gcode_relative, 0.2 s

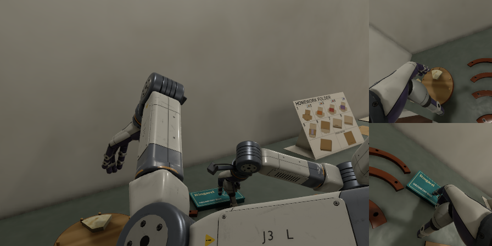R 522 -286 804, 1 0 -100, 72 -70 1, 72, tips 15 -12 123, 15 106 124, 6 43 74, -10 40 66, -21 39 60. L 649 5 1016, 0 0 -100, -100 0 0, 96, tips 15 12 123, 21 -106 124, 4 -106 125, -13 -107 122, -28 -104 102. Base. Camera 232 476 1296, 48 -84 -26, -87 -49 -4

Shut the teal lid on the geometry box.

T1 G91 G1 X-5.2 Y2.9 Z30.5 A0.0 B0.0 C0.0 S71.2
